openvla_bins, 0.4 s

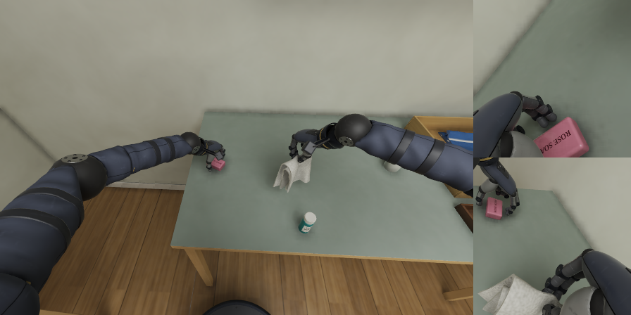R 199 3 657, 0 66 75, -46 -67 58, 3, tips 12 40 123, 23 57 125, 7 58 125, -10 43 56, -22 42 51. L -89 20 856, 0 66 75, -49 66 -58, 68, tips 15 -6 125, 24 -88 125, 7 -89 125, -10 -40 66, -21 -39 60. Base. Head 0 49. Camera 677, 0 -66 -75

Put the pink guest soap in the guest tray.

128 128 128 128 128 128 0 128 128 128 128 128 128 128 128 128 128 128 128 128 128 128 128 129 128 128 128 128 127 128 119 128 128 139 128 128 138 128 128 128 128 128 128 128 128 128 128 128 128
